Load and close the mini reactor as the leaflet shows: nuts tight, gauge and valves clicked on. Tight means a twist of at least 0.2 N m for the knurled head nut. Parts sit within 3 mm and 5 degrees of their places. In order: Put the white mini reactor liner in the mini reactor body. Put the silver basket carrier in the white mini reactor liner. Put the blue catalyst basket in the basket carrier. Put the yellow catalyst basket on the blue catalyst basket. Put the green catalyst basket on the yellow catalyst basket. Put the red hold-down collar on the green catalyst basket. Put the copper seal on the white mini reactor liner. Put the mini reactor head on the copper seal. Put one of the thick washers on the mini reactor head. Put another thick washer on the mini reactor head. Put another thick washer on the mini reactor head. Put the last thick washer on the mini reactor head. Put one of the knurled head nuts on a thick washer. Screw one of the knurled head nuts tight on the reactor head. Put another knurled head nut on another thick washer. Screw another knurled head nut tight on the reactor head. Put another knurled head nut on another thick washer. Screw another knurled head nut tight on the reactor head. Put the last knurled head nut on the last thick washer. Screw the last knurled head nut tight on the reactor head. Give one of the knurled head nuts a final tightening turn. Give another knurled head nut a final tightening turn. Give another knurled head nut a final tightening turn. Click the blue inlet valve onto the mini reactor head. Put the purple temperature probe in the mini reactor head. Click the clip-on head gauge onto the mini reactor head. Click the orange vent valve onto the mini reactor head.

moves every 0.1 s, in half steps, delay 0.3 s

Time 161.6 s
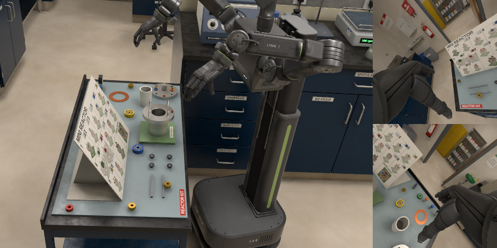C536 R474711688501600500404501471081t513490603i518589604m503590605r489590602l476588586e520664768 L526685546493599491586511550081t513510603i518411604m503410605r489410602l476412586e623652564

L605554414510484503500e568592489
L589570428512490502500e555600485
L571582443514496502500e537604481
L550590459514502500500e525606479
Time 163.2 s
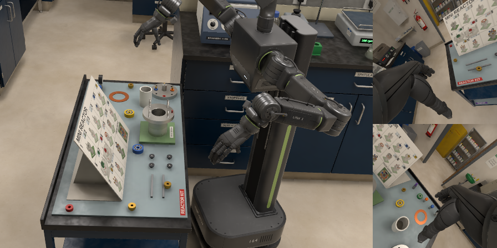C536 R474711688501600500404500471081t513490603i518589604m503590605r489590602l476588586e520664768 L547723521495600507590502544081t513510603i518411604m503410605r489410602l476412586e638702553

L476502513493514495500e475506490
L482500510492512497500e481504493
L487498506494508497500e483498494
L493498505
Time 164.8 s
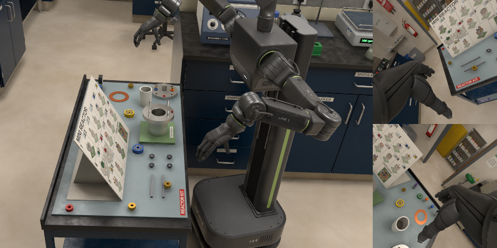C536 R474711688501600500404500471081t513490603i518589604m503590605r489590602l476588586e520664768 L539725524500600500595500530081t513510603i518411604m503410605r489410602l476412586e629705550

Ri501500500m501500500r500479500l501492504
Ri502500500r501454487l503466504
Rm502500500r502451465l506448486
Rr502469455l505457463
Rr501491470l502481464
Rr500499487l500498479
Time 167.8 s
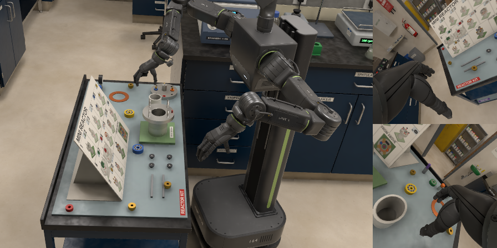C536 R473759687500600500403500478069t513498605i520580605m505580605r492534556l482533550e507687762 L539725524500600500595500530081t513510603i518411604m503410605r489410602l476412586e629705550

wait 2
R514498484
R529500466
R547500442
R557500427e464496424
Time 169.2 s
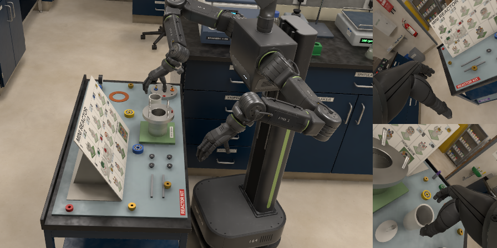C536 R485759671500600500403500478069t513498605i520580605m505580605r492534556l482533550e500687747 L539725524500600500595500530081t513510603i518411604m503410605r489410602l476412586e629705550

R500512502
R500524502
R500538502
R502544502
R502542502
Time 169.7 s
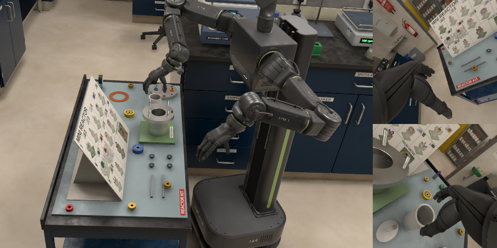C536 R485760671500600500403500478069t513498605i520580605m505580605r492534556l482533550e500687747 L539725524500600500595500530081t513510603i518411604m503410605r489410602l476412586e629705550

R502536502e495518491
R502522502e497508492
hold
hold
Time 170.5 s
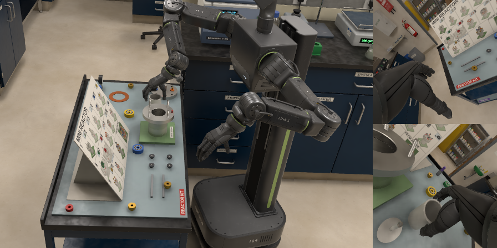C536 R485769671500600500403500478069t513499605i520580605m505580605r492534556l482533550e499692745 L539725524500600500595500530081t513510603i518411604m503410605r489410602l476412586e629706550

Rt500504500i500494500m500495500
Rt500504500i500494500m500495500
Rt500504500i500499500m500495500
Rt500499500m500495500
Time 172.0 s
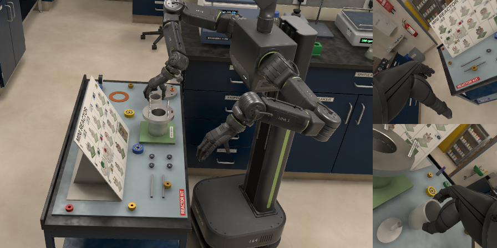C536 R485769671500600500403500478050t512507604i520568605m506569605r492533552l482533546e499692745 L539725524500600500595500530081t513510603i518411604m503410605r489410602l476412586e629706550

hold
R502476500r500501498l500501499
R503450496
R502418486e505448493
R506394473e507418477
R508380457e512390457
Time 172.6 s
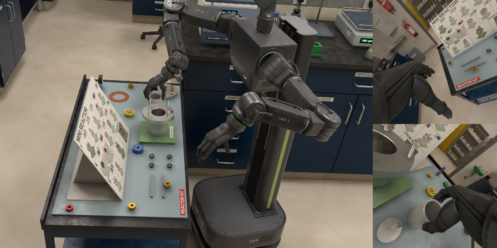C536 R485767671500600500403500478050t512507605i520568605m506569605r492534548l482534544e499692745 L539725524500600500595500530081t513510603i518411604m503410605r489410602l476412586e629706550

R512376443e520378442
R514378431t503525496r500501499l500501499e528378429
R513382423e531394426
R516390415e534406418
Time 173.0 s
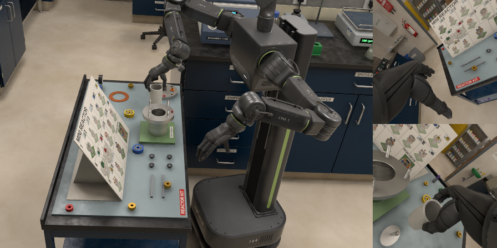C536 R486751666500600500403500478050t512507605i520568605m506569605r492534548l482534544e500681743 L539725524500600500595500530081t513510603i518411604m503410605r489410602l476412586e630705550

R517398409e537418412
R517416405e533438410
R517436407e531454407
R514470413e520478412
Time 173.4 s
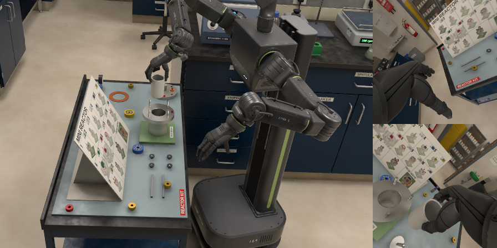C536 R487733653500600500402500478049t514507605i520568605m506569605r492535547l482535543e504663731 L539725524500600500595500530081t513510603i518411604m503410605r489410602l476412586e629705550

R513500423
R510538441
R508564459
R505574477
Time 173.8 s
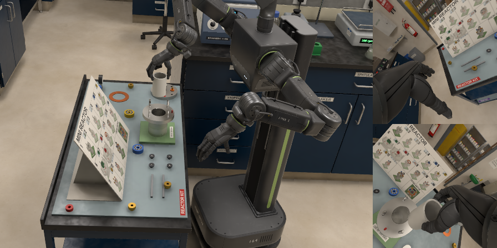C536 R490724638500600500402500478049t514507605i520568605m506569605r492535547l482535543e509654717 L539725524500600500595500530081t513510603i518411604m503410605r489410602l476412586e629705550

R504568486e489532462
R503546496
hold
hold
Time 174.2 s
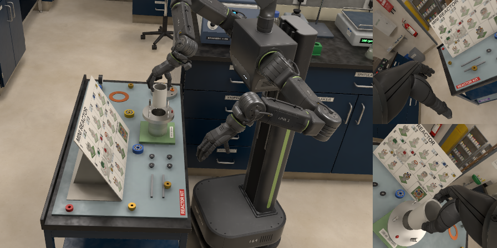C536 R491734631500600500402500478049t514507605i520568605m506569605r492535547l482535543e508658707 L539725524500600500595500530081t513510603i518411604m503410605r489410602l476412586e629705550

R502500502
hold
R502498502t500525496m500489498r499501500
Rt501535491i498482497m499484496
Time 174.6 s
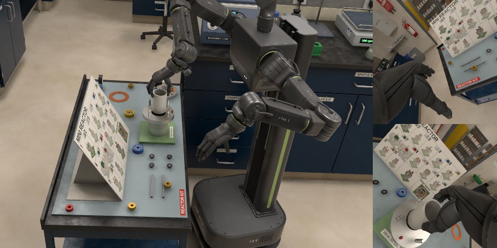C536 R491738630500600500403500478049t514507605i520568605m506569605r492535547l482535543e507660704 L539725524500600500595500530081t513510603i518411604m503410605r489410602l476412586e630705550

R502496502t502540489i498479496m499481495
R500500502
R500508502m500480495
R502518502
R502526502
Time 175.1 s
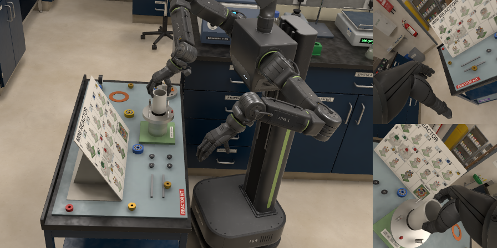C536 R491738630500600500403500478049t513507605i520568605m505569605r491536547l482535543e507660704 L539725524500600500595500530081t513510603i518411604m503410605r489410602l476412586e630705550

R502536502
R502550502
R502568502e480552485
R500584502e476566483
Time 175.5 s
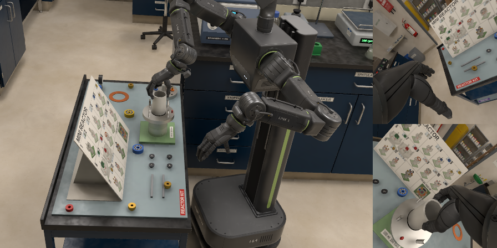C536 R491740630500600500402500478049t513507605i521568605m505569605r491536547l482535543e507662703 L539725524500600500595500530081t513510603i518411604m503410605r489410602l476412586e630705550

R499582504e478566483
R499572504
R501554506t501521497i498490499m500490498
R503538506t500501500i500501500m500499500
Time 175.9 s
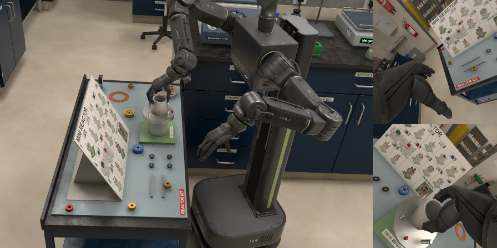C536 R491747630499600500403499478048t513507605i521568605m505569605r491536547l482535543e505667702 L540724524500600500595500530081t513510603i518411604m503410605r489410602l476412586e629705550

Rt500499500i500501500m500501500
Rt500499500i500502500m500501500
Rt500499500i500502500m500502500
R504516503t500498500i500503500m500502500
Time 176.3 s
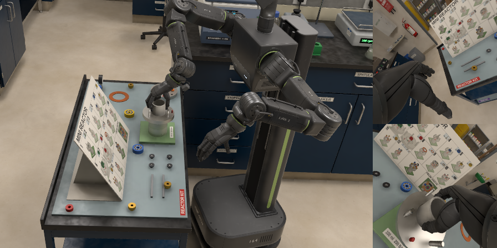C536 R490755630499600500403499478050t513506604i521568605m505570605r491536547l482535543e503673701 L540725524500600500595500530081t513510603i518411604m503410605r489410602l476412586e629705550

Rt499493499i499508500m500508500r500499502l500499503
Rt499495499m500507500r500498506
Rt500498500i499504500m500504500l501498505
Rr500499506l500500503
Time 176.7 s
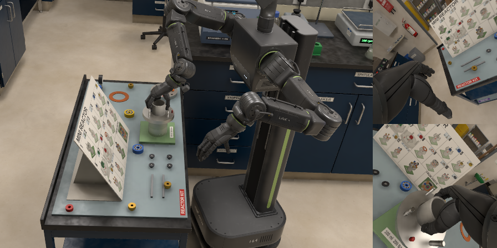C536 R490755630498600501403499478055t513504604i521571605m505572605r491536547l482535543e503673700 L540725524500600500595500530081t513510603i518411604m503410605r489410602l476412586e629705550

Rt500502500r501500507l500500502
Rt500501500r500502509l500500501
Rt500501500l501499502
Rr499503506l501499502
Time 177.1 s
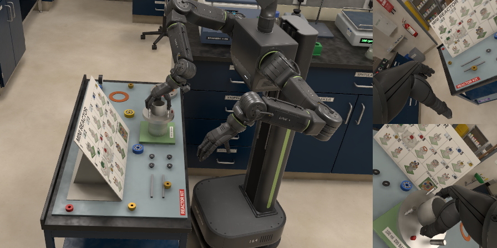C536 R491755630498600501403498478066t513499604i520577605m505578605r491533551l482533547e503673700 L540724524500600500595500530081t513510603i518411604m503410605r489410602l476412586e629705550

Rr500502504
hold
Rr500502503
hold
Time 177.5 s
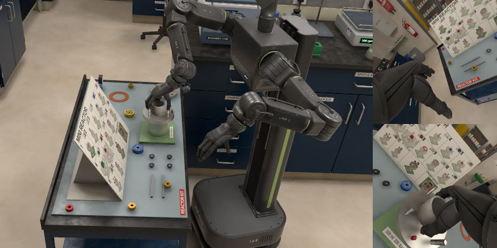C536 R491756630498600501402498478065t513501604i520577605m505578605r492533558l482533549e503673700 L540724524500600500595500530081t513510603i518411604m503410605r489410602l476412586e629705550

hold
R499486504r499501502
R499464504r499501501
R499446504
R503438505r500500498
R506452503
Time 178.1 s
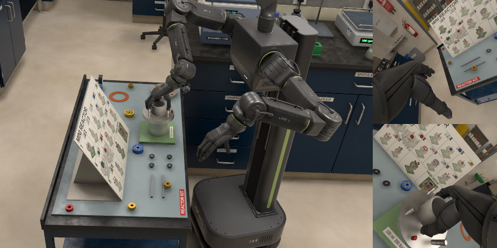C536 R491756630499600501402499478064t513501604i520577605m505578605r492535559l482533550e503673700 L540725524500600500595500530081t513510603i518411604m503410605r489410602l476412586e629705550

Rr500499498
R502490502r500500498
Rt500505500i500496500m500497500r500499497
Rt500510500i500490500m500491500
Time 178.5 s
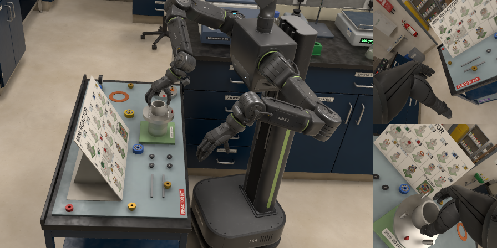C536 R491748630500600500403500478064t513501604i520577605m505578605r491535559l482533550e503669703 L539724524500600500595500530081t513510603i518411604m503410605r489410602l476412586e629705550

Rt500512500i500489500m500488500
Rt500506500i500494500m500495500
Rt500504500i500496500m500495500
Rt500508500i500496500m500496500
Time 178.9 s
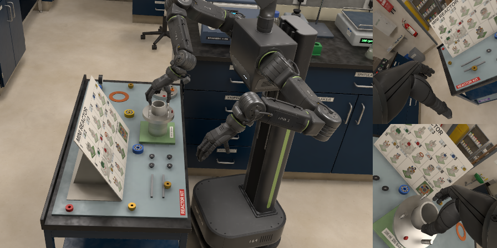C536 R491746630500600500403500478056t513505604i520573605m505575605r491534556l482533550e504669703 L539725524500600500595500530081t513510603i518411604m503410605r489410602l476412586e629705550

Rt500501500i500499500m500498500
Rt500508499i500495500m500496499
Rt500498500i500501500m500500501
Rm500501500
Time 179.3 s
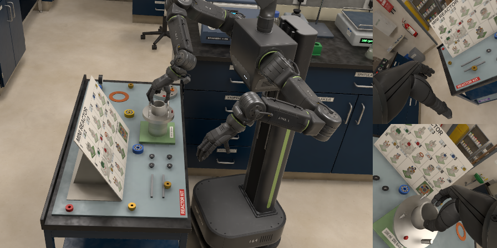C536 R491746630500600500403500478039t513514604i520565605m505566605r491534555l482533550e504669703 L539725524500600500595500530081t513510603i518411604m503410605r489410602l476412586e629705550

hold
hold
hold
hold
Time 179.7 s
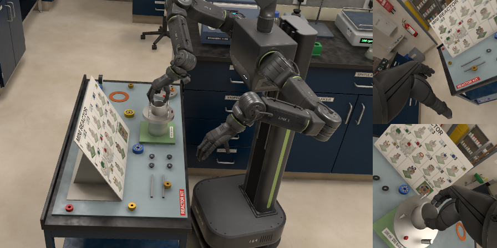C536 R491746630500600500403500478036t513516604i520564605m505565605r491534555l482533550e504669703 L539725524500600500595500530081t513510603i518411604m503410605r489410602l476412586e629705550

R502500502
R502510502e501502490
R502520502
R500530502
R501536504t500499500
R499546504
R499552504i500500501
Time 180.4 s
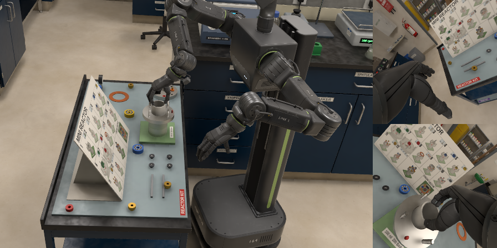C536 R491748630500600500403500478039t513514604i520565605m505565605r491534555l482533550e504669703 L539725524500600500595500530081t513510603i518411604m503410605r489410602l476412586e629705550

R499554504t499499501m500500501
R499554506
R499554506
R499552506e499524482
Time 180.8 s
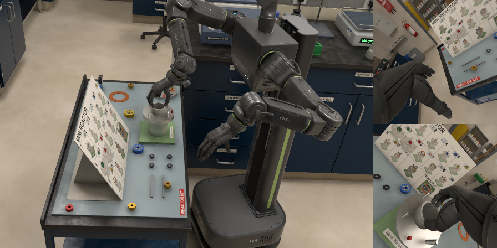C536 R491751630499600499403499478039t513514604i520565605m505565605r491534555l482533550e503671702 L540725524500600500595500530081t513510603i518411604m503410605r489410602l476412586e629705550

R499540504e501518482
Rm500502500e500514488
Ri500503501
R501522504m500503501
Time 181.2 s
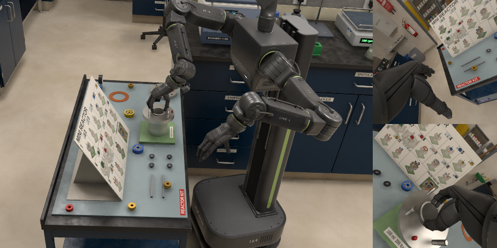C536 R491757630499600499403499478038t513513605i520564605m505564605r491534555l482533550e502675700 L540725524500600500595500530081t513510603i518411604m503410605r489410602l476412586e629705550

hold
Rm500503501
R501510504i500503501
R501486504
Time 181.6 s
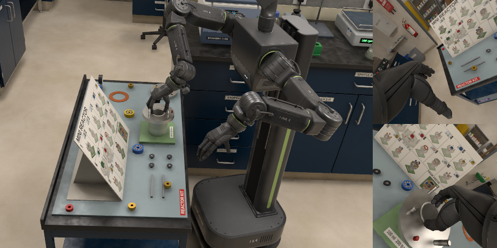C536 R491758630499600499403499478038t512514605i520564605m505564605r491534555l482533550e502675700 L540724524500600500595500530081t513510603i518411604m503410605r489410602l476412586e629705550

R501458508i500495500m500496500
R502424512i500493500m500495500e511452526
R509408523i500492500m500494500e515438536
R515414540i500495500m500495500
R520438559t501508499i500495499m500497499
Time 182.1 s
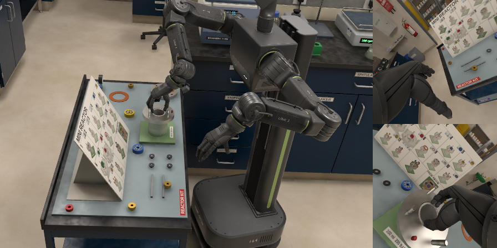C536 R490755630500600500403500478037t512514605i520562606m505563606r491534555l482533550e502674701 L539725524500600500595500530081t513510603i518411604m503410605r489410602l476412586e629705550

R521470578t502523494i499489496m500490496r500500498l500500498
R525506594t500504500i500500499m500498500r501500500l500500501
R529538607t500499501i500503501m500502501r500500501l500500501e490502569
R533562612t500507499i500498500m500497500r500500499l500501500
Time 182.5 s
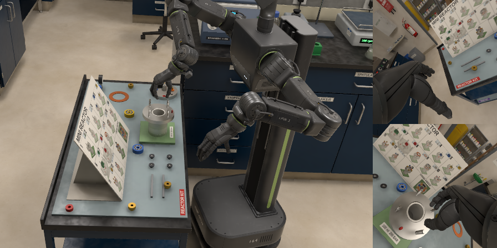C536 R493742636499600500403499478025t513518604i520554605m505557605r491534555l482533550e504665708 L540724524500600500595500530081t513510603i518411604m503410605r489410602l476412586e629705550

R534578606t500500501i500502501m500501501r500500501l501500500
R530582589
R521576568r500500501l500500501
R514558544m500501500e489534509
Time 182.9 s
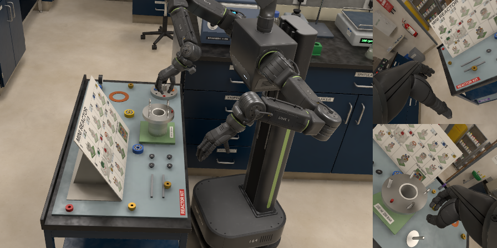C536 R497748653499600500403499478012t513528603i520551605m505553604r492534555l482533550e503664720 L539724524500600500595500530081t513510603i518411604m503410605r489410602l476412586e629705550

R509534523t500499500e494520499
hold
R503504505
hold
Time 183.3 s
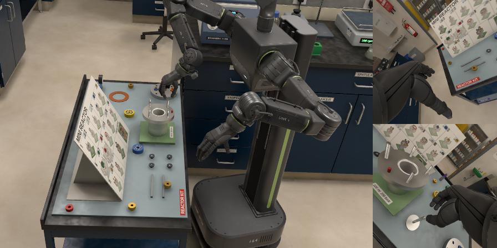C536 R500760663500600500403500478019t513524605i520555606m505556605r492534556l482533550e500671726 L539725524500600500595500530081t513510603i518411604m503410605r489410602l476412586e629705550

hold
R500512502
R499522504
R499534504
R499540504
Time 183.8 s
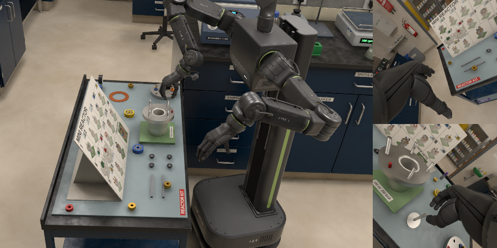C536 R500761664500600500403500478020t513523605i520555606m505556605r492534556l482533551e500672725 L539725524500600500595500530081t513510603i518411604m503410605r489410602l476412586e629705550

R500538502
R502532502
R502520502
hold
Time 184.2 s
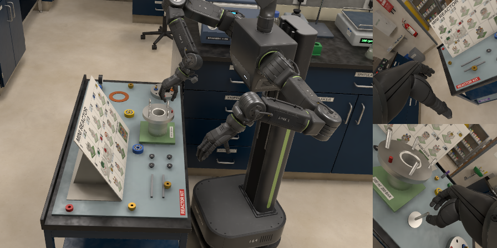C536 R500765664500600500402500478020t513523605i520555606m505556605r492534556l482533551e499676724 L539725524500600500595500530081t513510603i518411604m503410605r489410602l476412586e629705550

hold
Rt500503500i500497500m500497500
Rt500506500i500494500m500495500
Rm500495500
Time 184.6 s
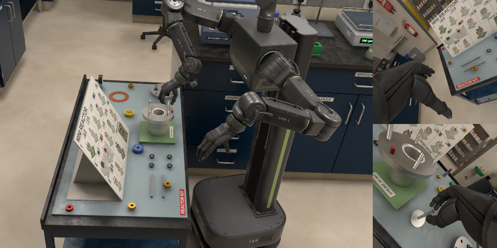C536 R500769664500600500403500478020t513523605i520555606m505556605r492534556l482533551e498679723 L539725524500600500595500530081t513510603i518411604m503410605r489410602l476412586e629705550

Rt500505500i500494500m500495500
Rt500505500i500494500m500495500
Rt500505500i500494500m500495500
Rt500500499i500494500m500495500
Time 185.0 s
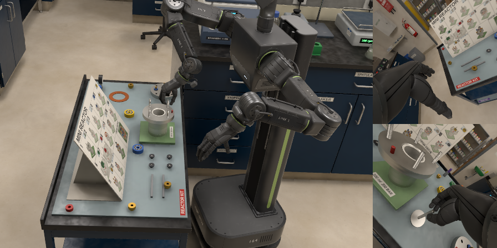C536 R500770664500600500403500478010t513528605i520550606m505551605r492534556l482533551e497679723 L539725524500600500595500530081t513510603i518411604m503410605r489410602l476412586e629705550

Rt500502499i500497499m500498499
Rt501508497i499497498m500498498r500500499l500500499
Rr500500497l501500498
Rm500498499
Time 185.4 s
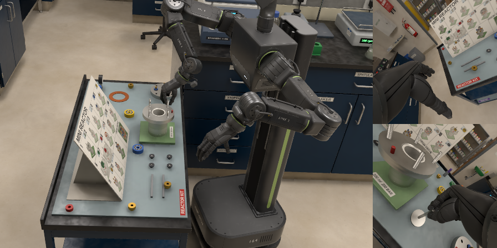C536 R500770664500600500403500478002t513531605i520545606m505546606r492534556l482533551e498679723 L539725524500600500595500530081t513510603i518411604m503410605r489410602l476412586e629705550

Rt501507499i501501500r500500497l501500498
Rl500500498
hold
hold
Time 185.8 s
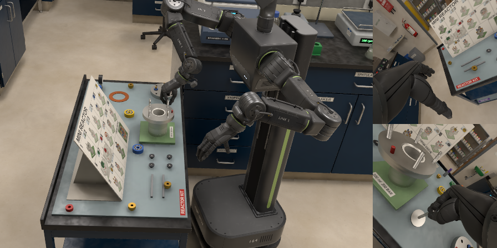C536 R500770664500600500403500478000t512532604i519541605m505546605r492534554l482533549e497679723 L539725524500600500595500530081t513510603i518411604m503410605r489410602l476412586e629705550

Rt501506498m500496498r500501499l500501499
hold
hold
R500482500500502500500e505482497
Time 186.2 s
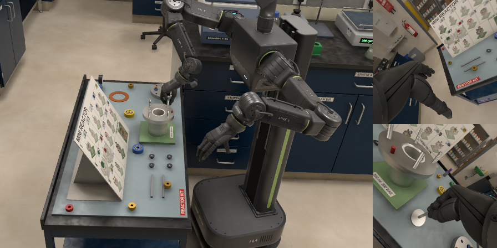C536 R500770664500600500403500478000t512533605i520541605m505546605r492534552l482533547e498679723 L539725524500600500595500530081t513510603i518411604m503410605r489410602l476412586e629705550

R500462498e510466501
R499430490500504500500t501505498i500502500m499497499e518444504
R496402483500506500500e525430510
R494378473500508500500e531420508
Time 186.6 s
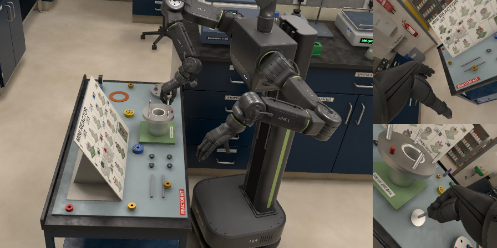C536 R500769664500600500402500478000t513533605i520541605m506546605r492534551l482534546e498679723 L539725524500600500595500530081t513510603i518411604m503410605r489410602l476412586e629705550

R491364464500510500500m500496498e545402498
R488360454500510500500t501506498e555396485
R487362446500510500500e556406478
R483374433500510500500e556418463
